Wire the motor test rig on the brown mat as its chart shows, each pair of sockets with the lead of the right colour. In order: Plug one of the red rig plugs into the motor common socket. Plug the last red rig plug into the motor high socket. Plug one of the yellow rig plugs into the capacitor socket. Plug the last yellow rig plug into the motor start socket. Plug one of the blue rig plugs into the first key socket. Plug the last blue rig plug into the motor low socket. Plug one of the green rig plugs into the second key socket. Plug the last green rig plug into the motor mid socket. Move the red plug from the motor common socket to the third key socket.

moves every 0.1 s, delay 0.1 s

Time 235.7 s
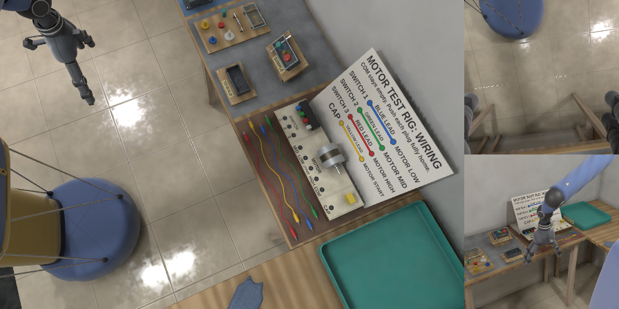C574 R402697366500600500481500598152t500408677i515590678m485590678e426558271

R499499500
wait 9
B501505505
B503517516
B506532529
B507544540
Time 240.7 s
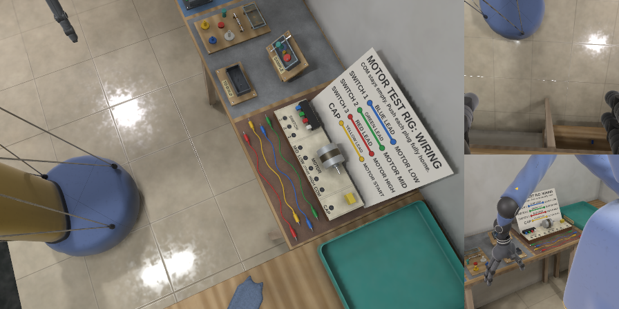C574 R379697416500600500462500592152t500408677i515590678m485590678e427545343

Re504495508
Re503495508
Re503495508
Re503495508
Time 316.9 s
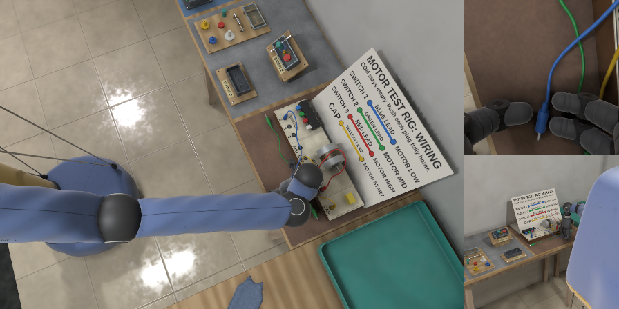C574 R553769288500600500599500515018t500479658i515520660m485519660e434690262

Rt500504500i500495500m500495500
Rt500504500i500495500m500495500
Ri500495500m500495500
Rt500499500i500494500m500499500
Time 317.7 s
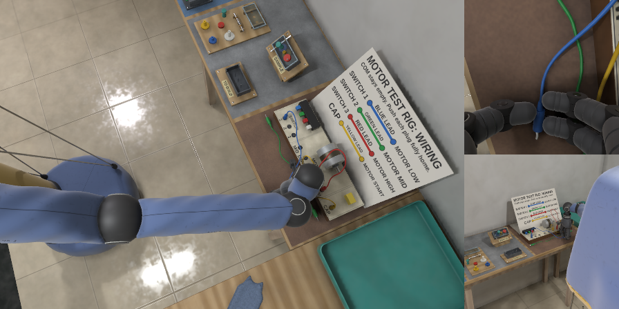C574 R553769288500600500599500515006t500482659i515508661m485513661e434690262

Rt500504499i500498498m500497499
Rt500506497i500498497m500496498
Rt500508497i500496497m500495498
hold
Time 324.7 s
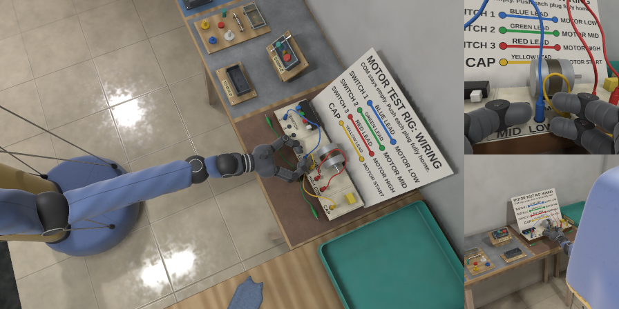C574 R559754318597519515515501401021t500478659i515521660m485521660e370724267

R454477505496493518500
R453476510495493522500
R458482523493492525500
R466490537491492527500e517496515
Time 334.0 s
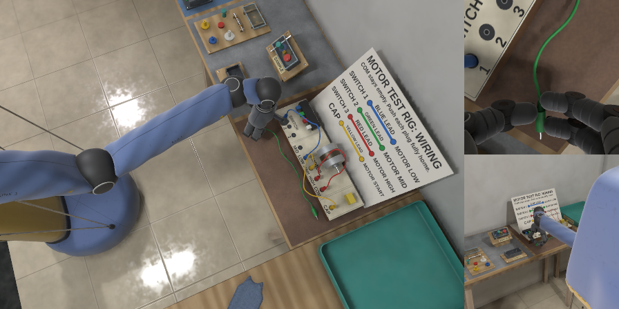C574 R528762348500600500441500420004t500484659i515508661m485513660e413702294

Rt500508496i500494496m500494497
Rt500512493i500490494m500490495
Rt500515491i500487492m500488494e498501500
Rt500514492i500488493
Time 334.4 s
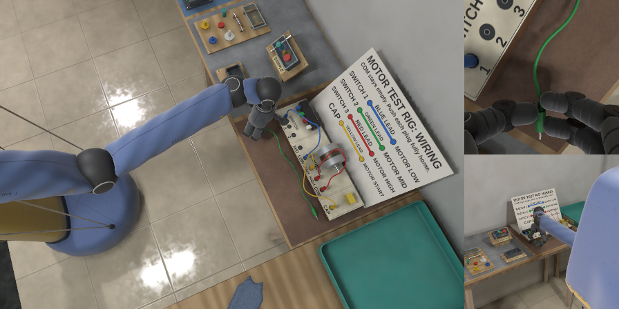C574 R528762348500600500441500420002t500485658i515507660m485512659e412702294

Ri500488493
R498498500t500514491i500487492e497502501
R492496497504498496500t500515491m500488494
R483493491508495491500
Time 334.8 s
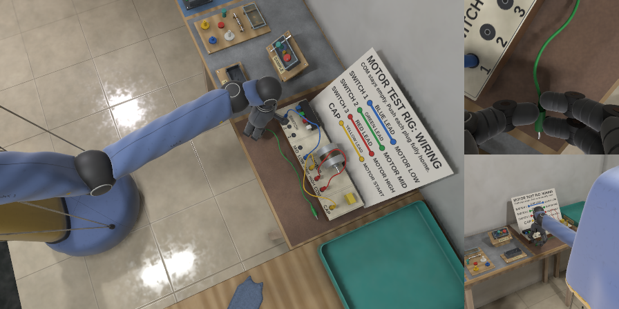C574 R527762347502600502442502419002t500486659i515507660m485512659e408705292

R476490486510493486500
R472488483510492482500
R470487483510492480500
R470489483508491479500e422524499
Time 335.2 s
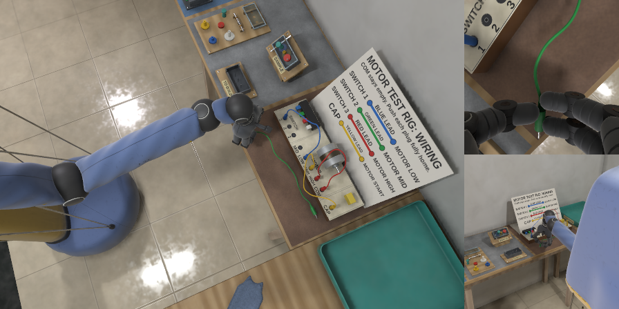C574 R519758342521597515453524415002t500486659i515507660m485512660e388716288

R470491483505490477500e422519495
R469493482503488475500e422516487
R468492482502487474500e426514473
R467493482501486473500e431511459
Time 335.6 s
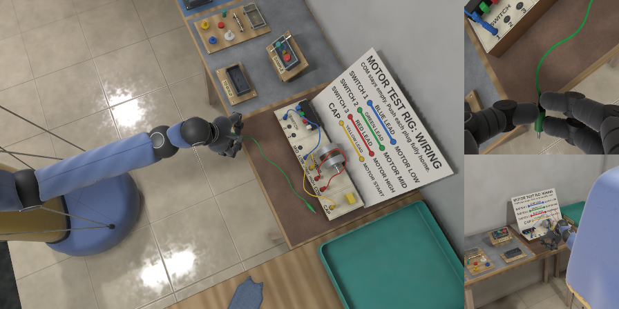C574 R505753334551581528481542411002t500486659i515507661m485512660e348726282

R467493482500485471500e435506452
R469494483498485472500e440502452
R470495484497487473500e449498446
R472495485497489474500e458495440
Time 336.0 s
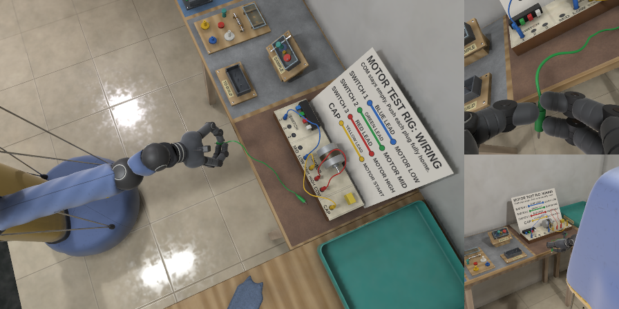C574 R493750327572559538516539409002t500486659i515507661m485512660e323727261

R477495486496490473500e465493446
R492495491495490471500e481494457
R511494499496490472500
R532495507498491479500
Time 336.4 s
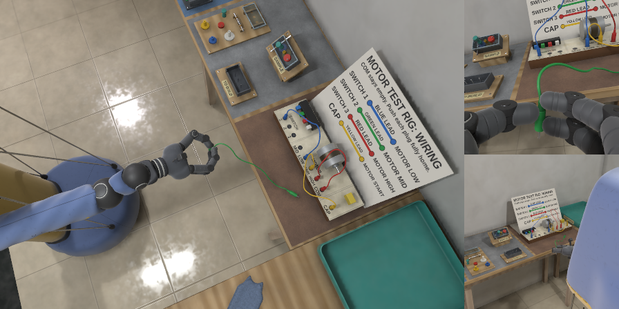C574 R490747324583532546541521411002t500486659i515507661m485512660e316725243

R547495514499493487500
R552495518500494491500
R552495518500494492500
R551495518500494492500
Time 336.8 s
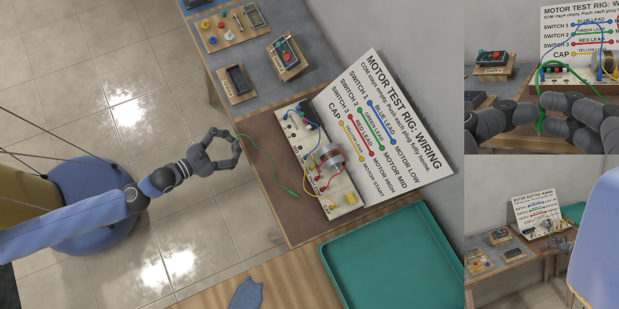C574 R512746330582519554552513416002t500486659i515507661m485512660e338727243

R551495517500494492500
R550495519500494492500e562494504
R550494520500494492500e564490501
R550494519500495493500e565487501
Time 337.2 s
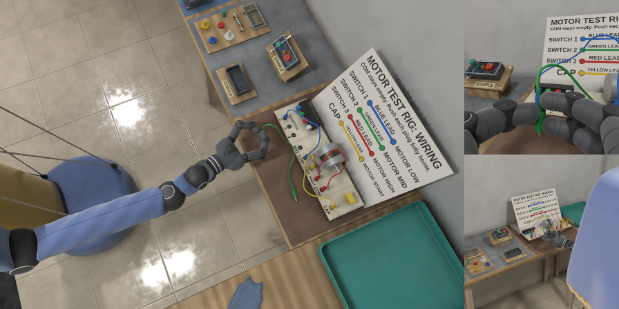C574 R534744338579508561561506421002t500486659i515507661m485512660e364725245

R547497518500496494500
R538503516499497495500
R528509515499498497500
R518512513
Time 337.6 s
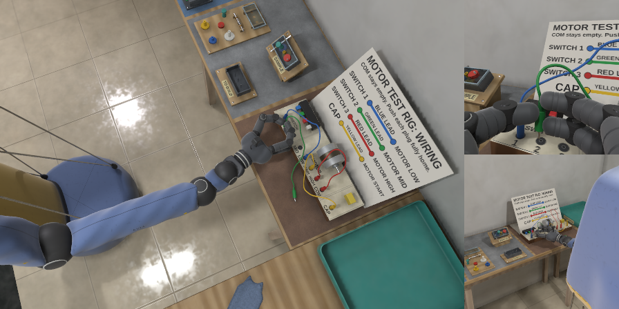C574 R551746345576502565565501424002t500486659i515507661m485512660e385720249

R511511511
R504506506
hold
hold
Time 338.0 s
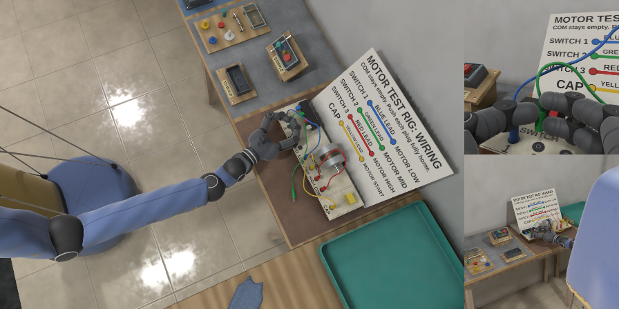C574 R554749348576503565565501424002t500486659i515507661m485512660e389718253

hold
R499499500
R499500500
R499502500
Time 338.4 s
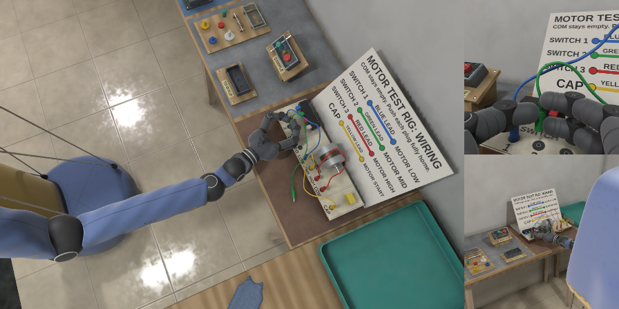C574 R554749347576503565565501424002t500486659i515507661m485512660e389718253

R499504500499500499500
R499505501
R499505501499500499500
R499504501
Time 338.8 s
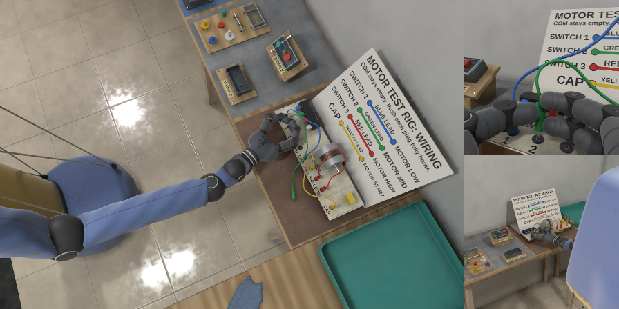C574 R554752347576503565565500424002t500486659i515507661m485512660e389718253

R499503500
hold
R499501500
hold
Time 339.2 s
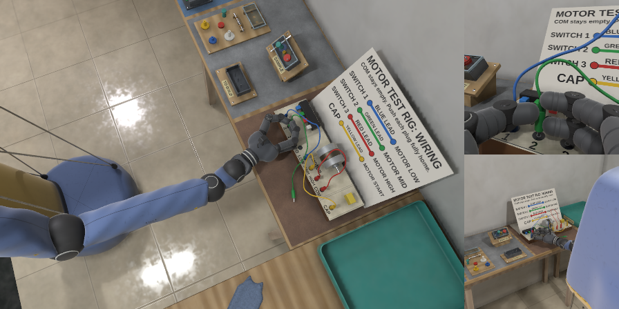C574 R554753347576503565565500424002t500486659i515507661m485512660e390718253

hold
hold
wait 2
R499501500
R499504501
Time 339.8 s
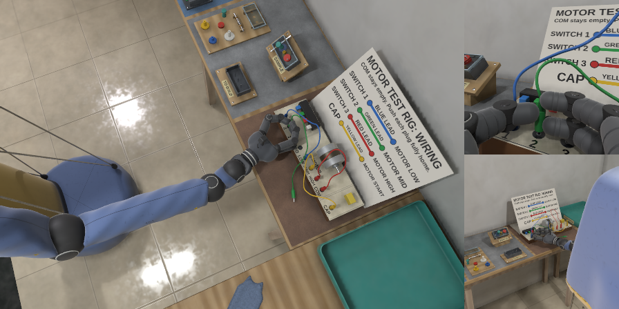C574 R554754347576503565565500424002t500486659i515507661m485512660e390718253

R499507501
R499509500
R499511500
R499511500
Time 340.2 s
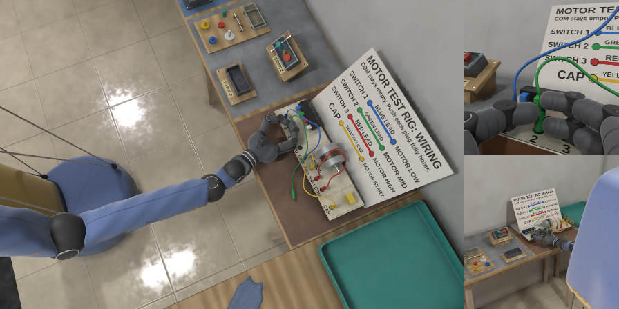C574 R554755347576502565565500424002t500485659i515507661m485512660e391718254

hold
hold
R498506500i500486492
R498502500t500510493i500492494m500493496
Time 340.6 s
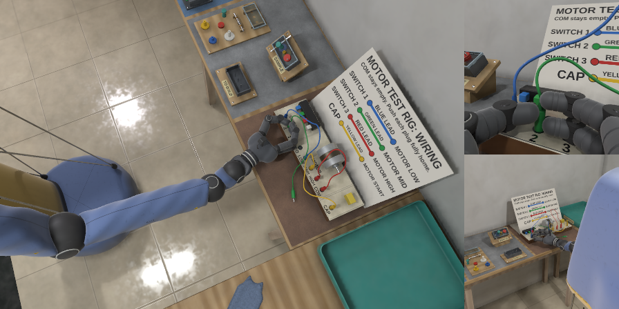C574 R554755347576502565565499424002t500485659i515507661m485512660e391718254

R499500501t500500498i500504498m500501499
R498498500t500493501i500512499m500507500
R496497499t500493501i500513500m500509501
R493496496t500493501m500509501
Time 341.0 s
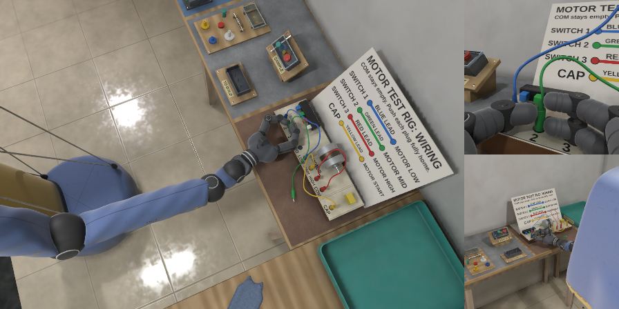C574 R554755347576503565565499424014t500481659i515516660m485517659e390718254

R486495490499500500500t500497500m500507501
R480493484496501500500t500500499i500501500m500502500
R476487476486502502500m500499500e479503461
R474481472476503504500e481499447
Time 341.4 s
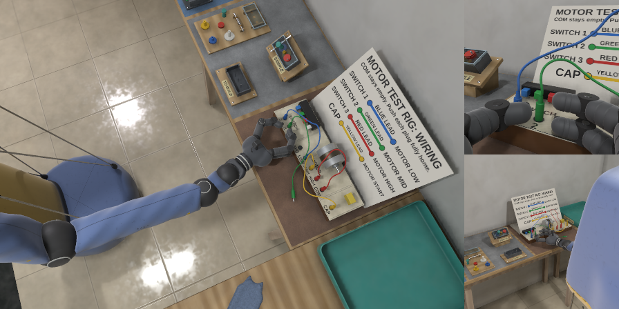C574 R547753340577511563564493423021t500478658i515521660m485522660e381720244

R474478469470503505500e489495447
R475480470466501507500m500499500
R482482469464500507500
R495490467461497507500
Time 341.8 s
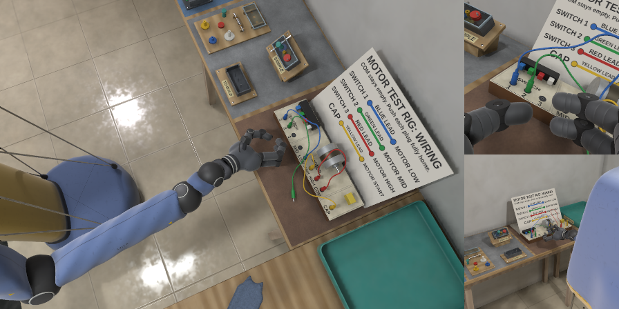C574 R538746328576541550563468430020t500479658i515521660m485521660e377719227

R507498465458494507500
R519504463458490509500
R526508461460487511500e561472505
R529509458463484515500e550485535
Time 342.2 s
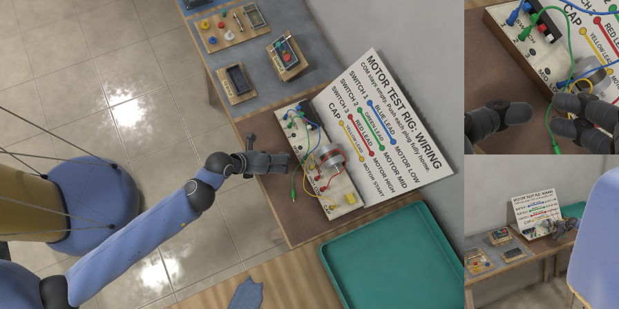C574 R541748312567571524574443464019t500479658i515521660m485520660e394709215

R527511460467482519500e547489553
R523516466474482522500e550485560
R521520471481484523500e551479562
R511523484490490520500e538484557
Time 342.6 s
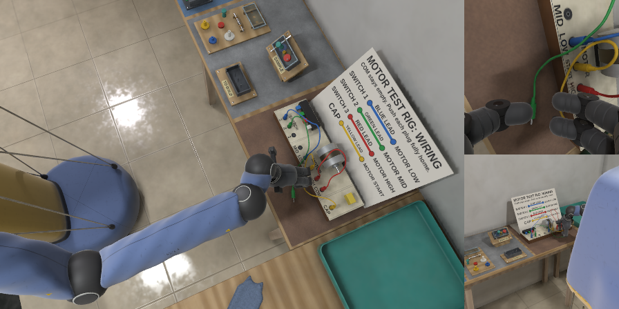C574 R553757293538592503592462511019t500479658i515521660m485520660e418700236

R504520496495495515500e527486543
R499512502498499509500e517490524
hold
hold
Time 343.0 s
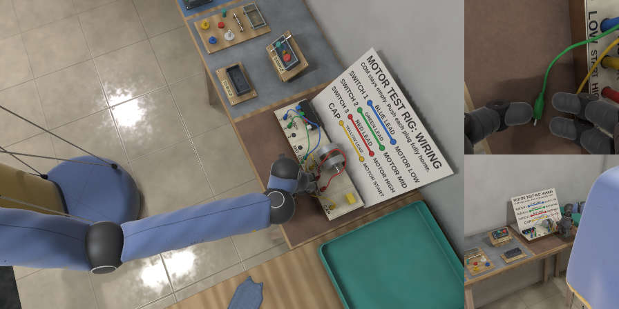C574 R554763292525597501596476516019t500479658i515521660m485520660e424697246

hold
hold
hold
R501505500500500504500
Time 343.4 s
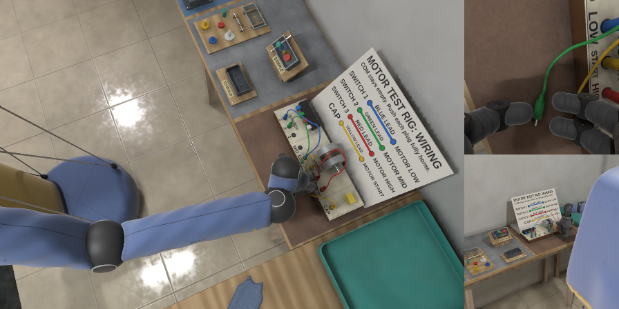C574 R554763292524597500596476516019t500479658i515521660m485520660e425697247

R501510500500500507500
R500511501500500506500
R498509501500500504500
R498507500
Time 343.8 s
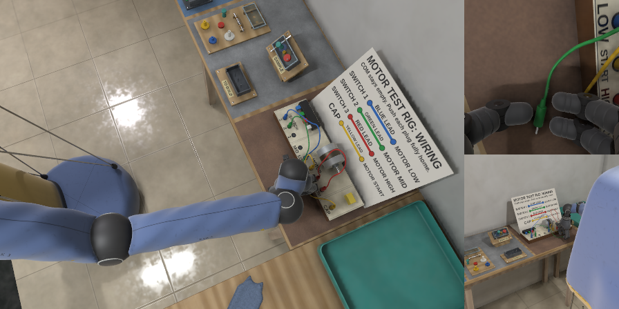C574 R554768292517599501597484516019t500479658i515521660m485520660e429694251

R498505500
R498503500
Rt500499501
hold
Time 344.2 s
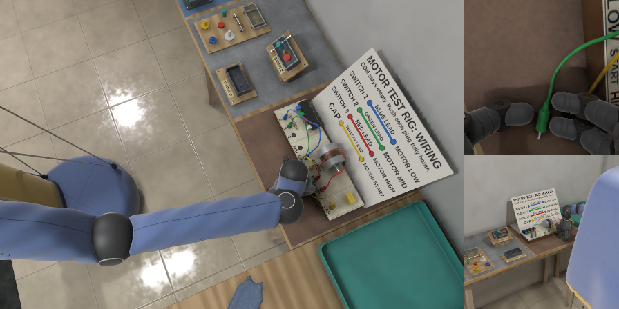C574 R554769291516599501598485516018t500480657i515520660m485520660e430693251

Rt500498502
Rt500502502i500496500m500496500
R499501501t500503502i500495500m500495500
R500501501i500495500m500495500
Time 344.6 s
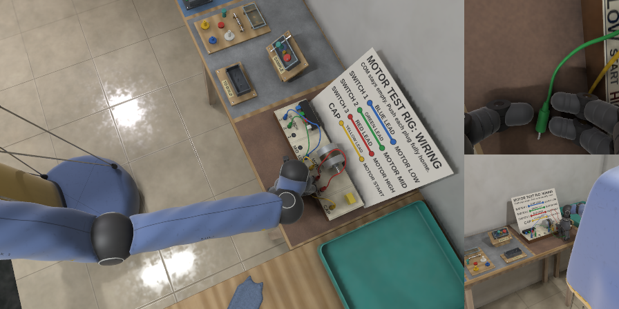C574 R554769291515599500598485516015t500481657i515518660m485518660e430693251

Rt500503501i500495500m500495500
Rt500503501i500495500m500495500
Ri500495500m500495500
Rt500503501i500495500m500495500
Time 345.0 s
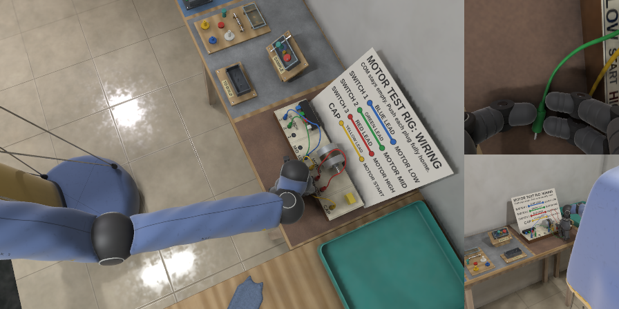C574 R554769291515599500598485516006t500484658i515512660m485512660e431693251

Rt500498501i500495500m500500499
Ri500495500m500501500
Ri500494500
Ri500494499
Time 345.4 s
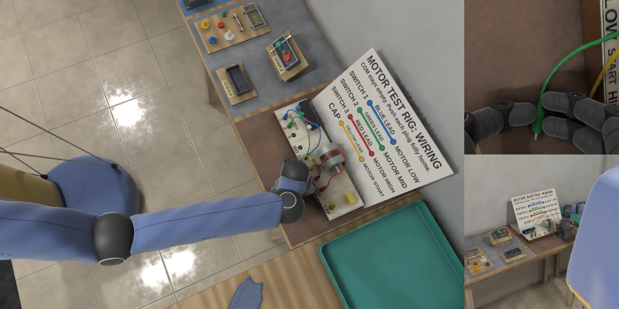C574 R555769292515599501598485516005t500483657i515508661m485512660e431693251

Rt500502500i500499498m500498499
Rt500504500i500498498m500497499
hold
hold
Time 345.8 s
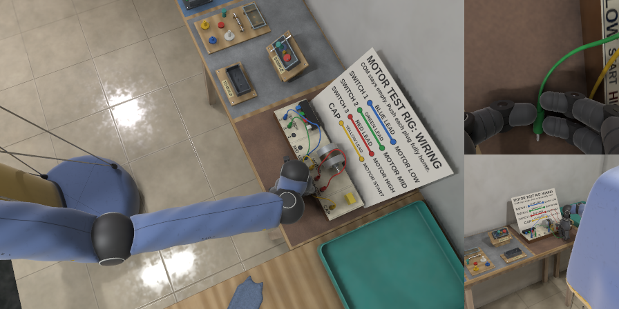C574 R554770291515599501598485516004t500484657i515507660m485512660e431693251

hold
hold
R499497500
R498494500
R498491500
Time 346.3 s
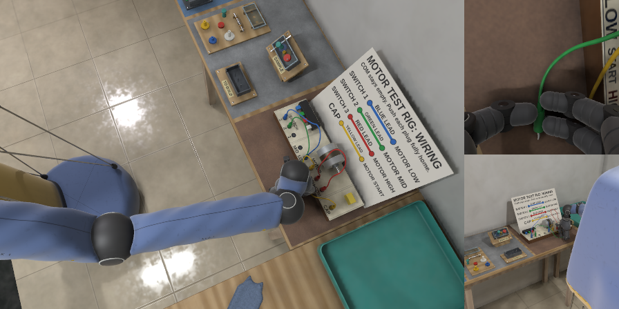C574 R554769291516599501598485516003t500484658i515507660m485512660e431693251

R497488501i500497498m500496498
R496484500t500504498i500496498
R495483500m500495498
R496488500t500505498
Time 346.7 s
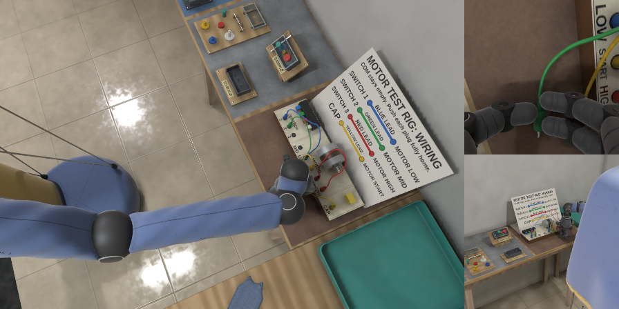C574 R553764291516599501597484516003t500484658i515507660m485511660e429694253

R498494501i500496498
hold
R499498501499500500500
R498498501t500506497i500495497m500495497
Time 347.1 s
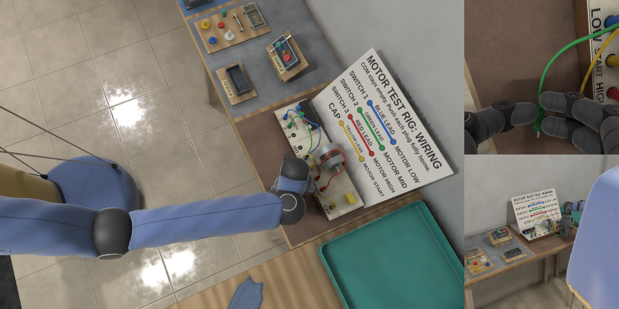C574 R553763291516599500598484516002t500484659i515507660m485511660e429694254

hold
hold
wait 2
R498497501
hold
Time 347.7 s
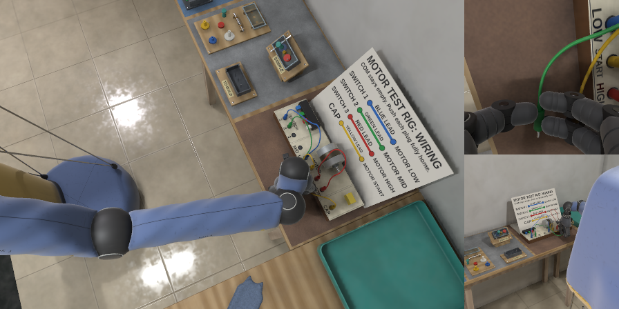C574 R553763291516599500598484516002t500484659i515507660m485511660e429694254

hold
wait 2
R495492505502503495500t500507496i500494497m500493497
R492486508505507489500t500511494i500491495m500490495
R487480512510510484500t500513493i500490494m500489494e463525463
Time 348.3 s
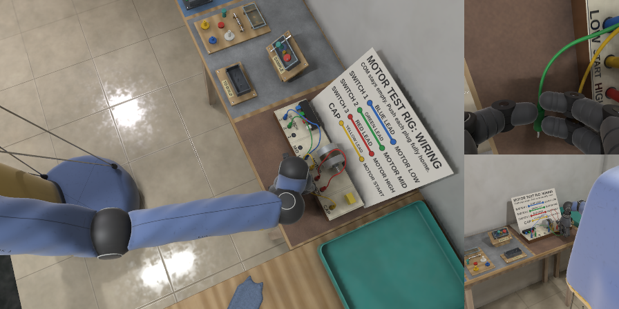C574 R553761292518598501597482514002t500484659i515507660m485511660e427696254

R485475514515513480500t500514492i500489494m500488494
R486477516519515479500m500487493
R491483519521518481500t500515491i500488493
R496487521522520482500
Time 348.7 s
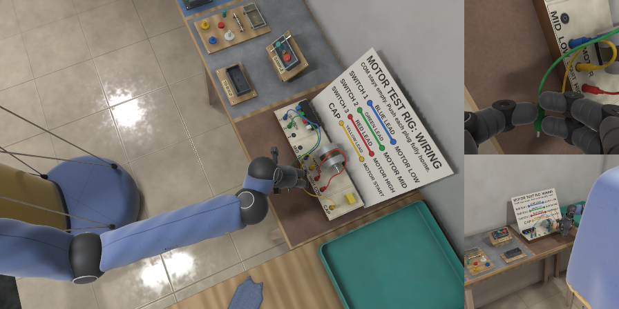C574 R548752299547587514588455486001t500484659i515506660m485511661e404709235

R500491523523521482500t500516490i500487492m500486492
R502493523524521482500
R503493523526521481500
R503494524528522480500
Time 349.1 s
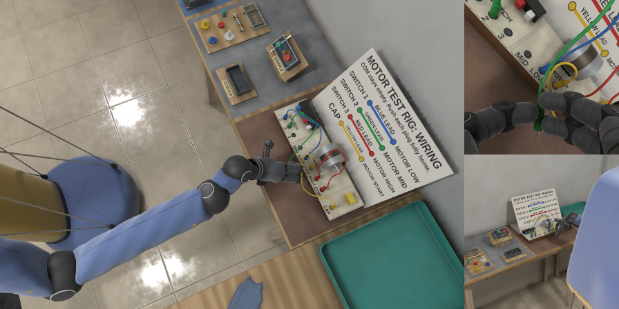C574 R550748309571567522565448445001t500485659i515506661m485511661e389715231

R503494525530521480500
R503494525531520479500e467518547
R503495525532517479500e473514553
R504498525532514479500e480509557
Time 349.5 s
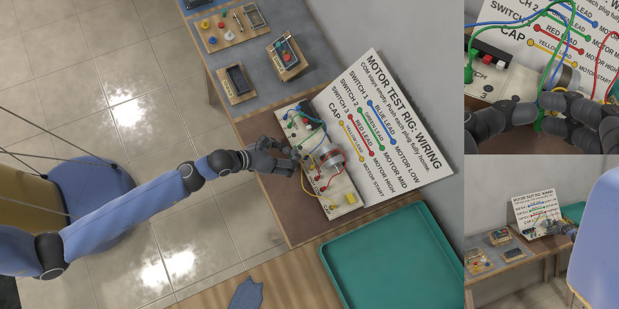C574 R553745320592535520532468411001t500485659i515506661m485511661e376723250

R510504520525510483500e495502551
R516511516517507488500e510497541
R517513510508504493500
R513512505
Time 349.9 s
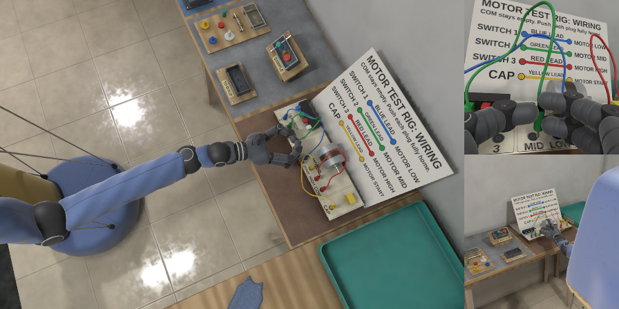C574 R559747327598509515516494402001t500485659i515506661m485511661e377722266

R508506502501500499500
Rt500512493i500490494m500489494
hold
hold
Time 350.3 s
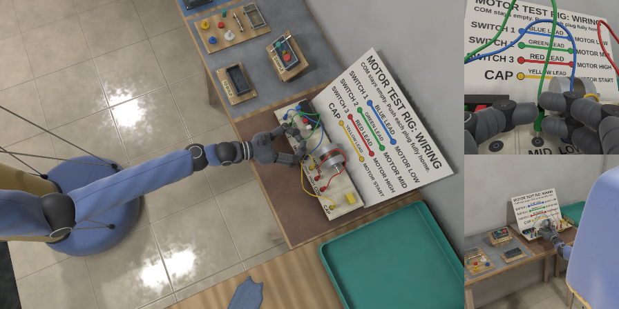C574 R562750328599507515516495401001t500485659i515506661m485511661e380722268

hold
R499500498502500500500
R499502497504500500500
R499503498504500499500
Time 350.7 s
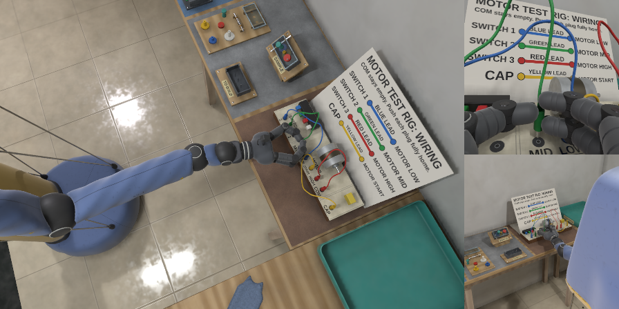C574 R562750328599507515516496401001t500485659i515506661m485511661e380722268

R499503500
R499503500
R498503500
R498502499t500513492m500488494
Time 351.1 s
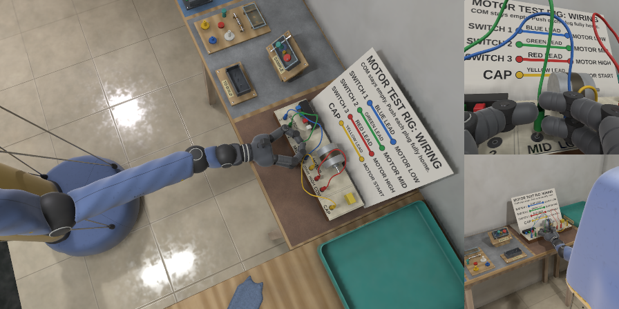C574 R562752327599506515516499401001t500485659i515506661m485511661e380722269

Rt500514491i500488493m500487493
Rt500516490i500487492m500486492
Rt500517489i500487491
hold
hold
